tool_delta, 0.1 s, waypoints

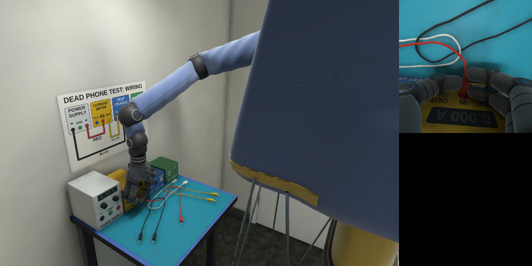R -236 618 851, -4 100 2, -50 0 -87, 6, tips 0 -16 159, 15 11 160, -15 14 161. Camera 660, 0 35 94, 100 -1 0

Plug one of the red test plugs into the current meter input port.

R497500501500500500494t500503498i500498499m500497498
